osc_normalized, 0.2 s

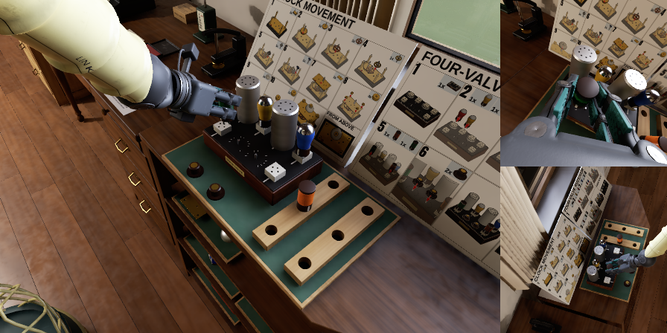R 822 -75 167, 73 25 -64, 34 -94 1, 31. Camera 554 -599 596, 37 58 -73, 84 -54 -1

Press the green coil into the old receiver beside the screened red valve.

[0.018, 0.154, -0.030, 0.003, 0.000, 0.069, 0.62]
